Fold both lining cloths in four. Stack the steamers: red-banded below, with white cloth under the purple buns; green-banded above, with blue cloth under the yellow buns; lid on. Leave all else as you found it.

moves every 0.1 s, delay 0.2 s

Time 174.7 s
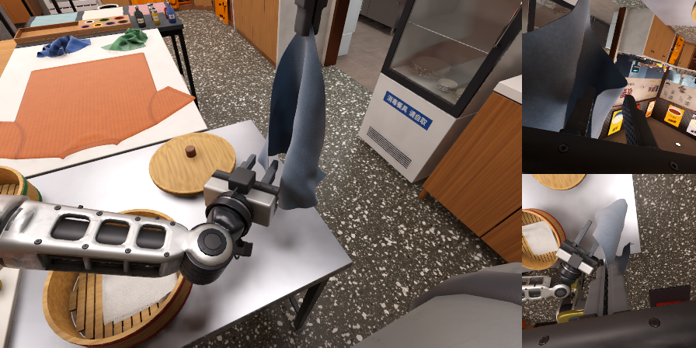C549 R514528333494600497590506542002e581501315 L502585335536517592407500536034e416547276 E476548

hold
hold
hold
hold
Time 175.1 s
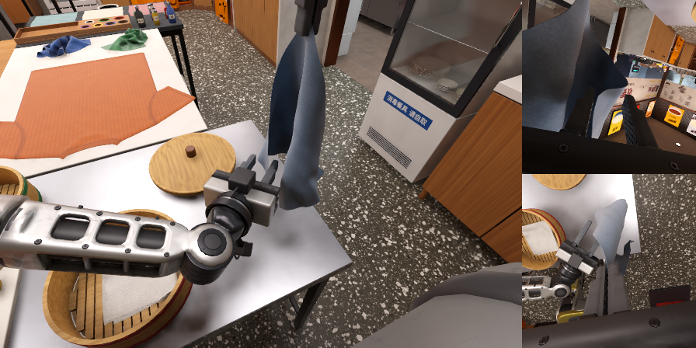C549 R514528333494600497590506542002e581501315 L502585335536517592407500536034e416547276 E476548

L500500500500500500466
hold
hold
hold
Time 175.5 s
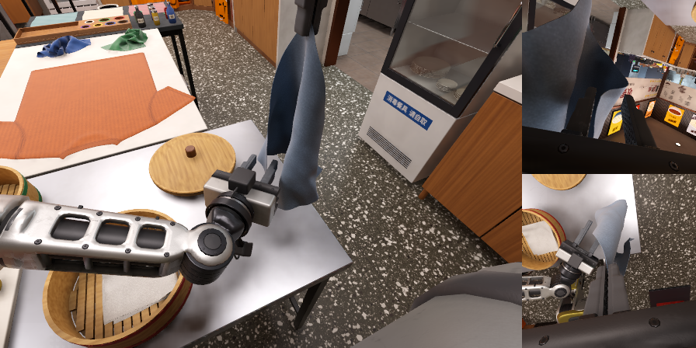C549 R514528333494600497590506542002e581501315 L502585334536517592407500536017e416547276 E476548

hold
hold
hold
hold
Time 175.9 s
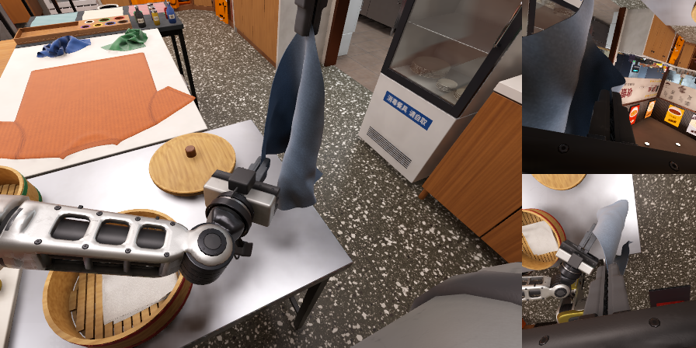C549 R514528333494600497590506542002e581501315 L502585334536517592407500536002e416547276 E476548

hold
hold
hold
hold
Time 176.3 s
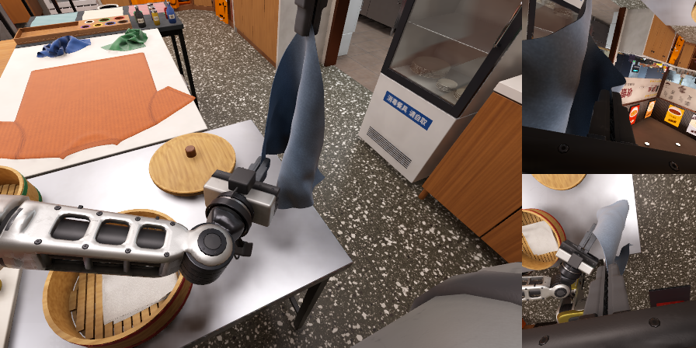C549 R514528333494600497590506542002e581501315 L502585334536517592407500536002e416547276 E476548

hold
hold
hold
hold
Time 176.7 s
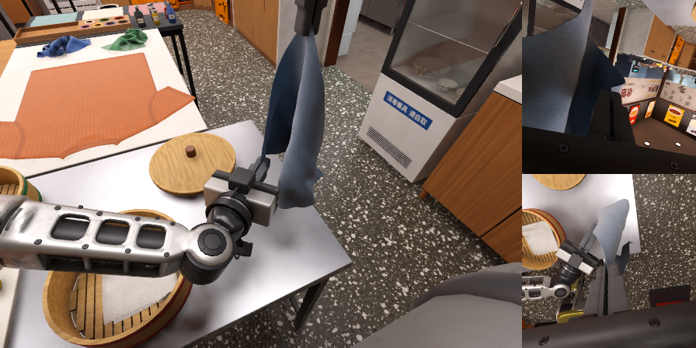C549 R514528333494600497590506542002e581501315 L502585334536517592407500536002e416547276 E476548

hold
hold
hold
hold
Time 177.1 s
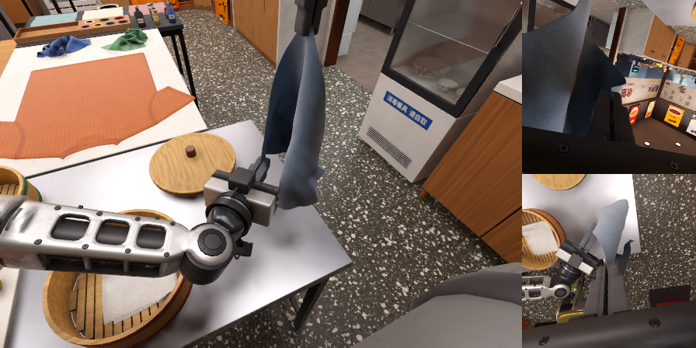C549 R514528333494600497590506542002e581501315 L502585334536517592407500536002e416547276 E476548

hold
hold
hold
hold
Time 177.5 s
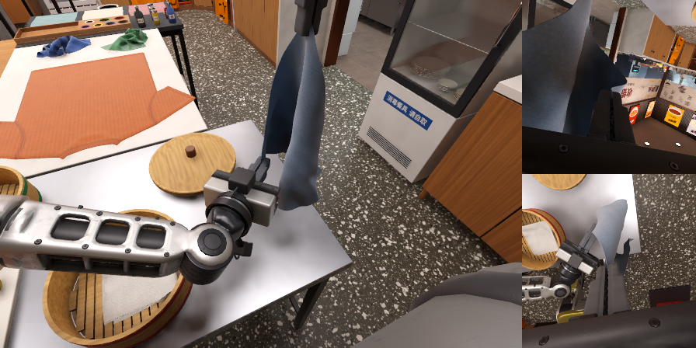C549 R514528333494600497590506542002e581501315 L502585334536517592407500536002e416547276 E476548

L500500500500503500500
R500500500500499501500 L500499500500507500500
R501500500 L499499500501510500500
R502500499500498501500 L499499499501512500500
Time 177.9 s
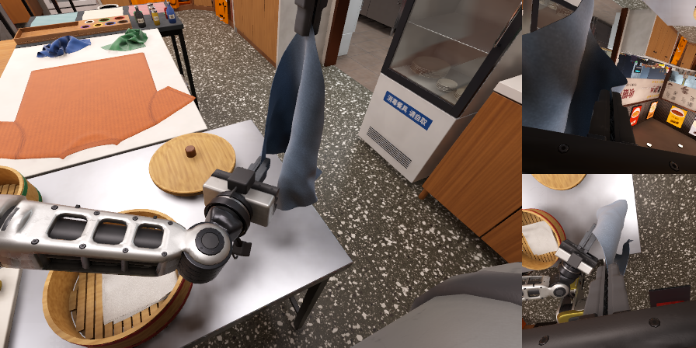C549 R513528333494600497590507542002e581501315 L502585335538517591408500539002e416547275 E476548

R502500499501497501500 L499499498500514500500
R502501499501497501500 L499498498500515499500
R503501499501497501500 L499498498501516499500
R503500499500497501500 L499498497501516500500
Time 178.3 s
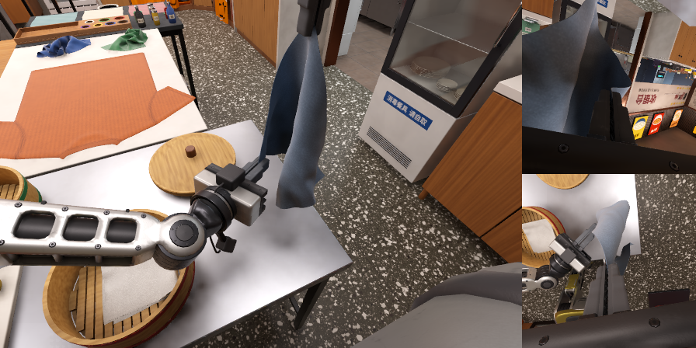C549 R514528333492600498589508546002e582502315 L501585334555517582417500556002e410544273 E476548

R503500499500497502500 L499497496501516500500
R503500499501496502500 L499497496500516499500
R503500499501496502500 L500498496500514499500
R502500499501497501500 L501500497500510500500
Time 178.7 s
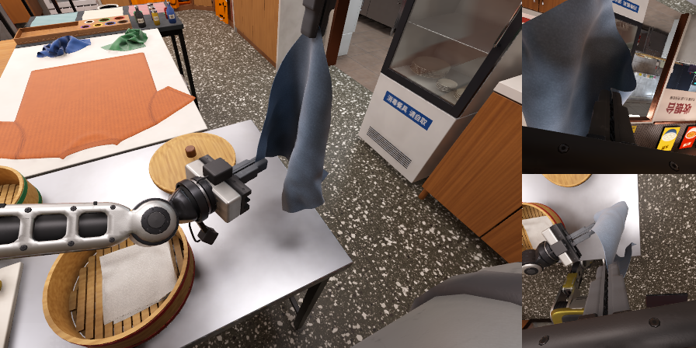C549 R516529332490599498586510550002e584503314 L501584333573515567433500574002e402545268 E476548

R502501500501497501500 L501500498500508501500
R503501500501496502500 L498499498500510500500e509564466
R504501499501495502500 L494499497501512500500
R505501498501495502500 L495496493501515498500
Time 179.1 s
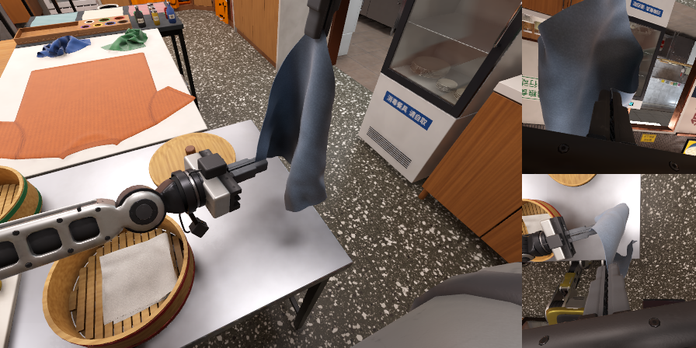C549 R517529332488599499583511554002e586504314 L501584332582516555444500583002e399558260 E476548

R506501499501495503500 L497495494501515499500
R507501499501493504500 L499495493499512503500
R508502498502490504500 L498495492496506509500
R509502498503489505500 L496494491495501513500
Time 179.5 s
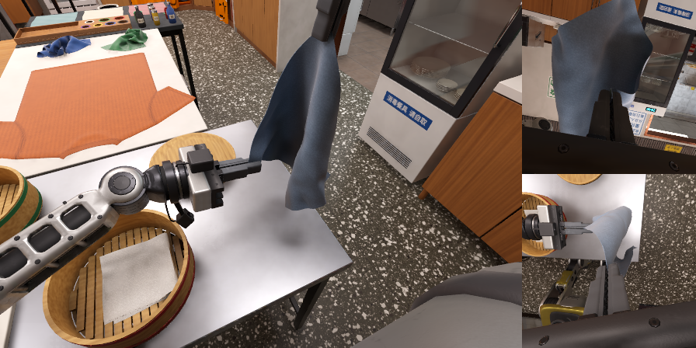C549 R519529332484599500578513561002e589506312 L499582329592515537463500593002e405575251 E476548

R511503498503488506500 L495492489494498514500
R512505498502488506500 L494491488494498515500
R512506498502488505500 L494491487494498515500
R512506498503488505500 L494491487494498514500
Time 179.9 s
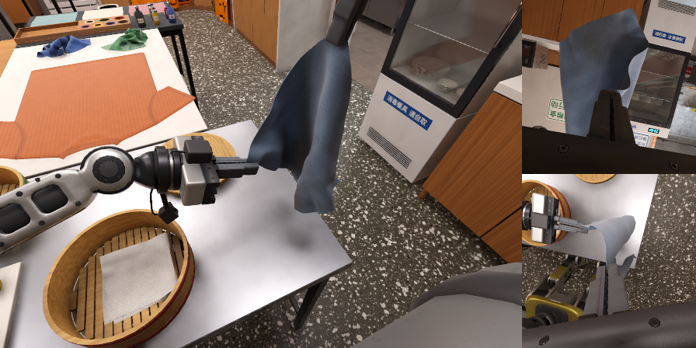C549 R523531331476597500565516574002e595510309 L497579325587535534464500593002e398561256 E476548

R512507498503487506500 L494490487494498514500
R513508498503486507500 L495490486493498514500
R513510498503486507500 L495490486493498514500
R512511498503487507500 L495490487493498514500
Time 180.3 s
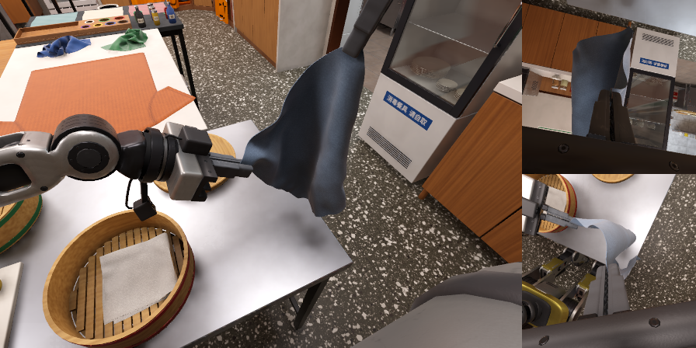C549 R528534330468595499549517586002e602516304 L494575320577555533461500592002e393541260 E476548

R512512498503486506500 L495490487494498514500
R511512497503486506500 L495490487494499513500
R511513497503486506500 L496489488494500512500
R510514497503486507500 L497489488494501512500
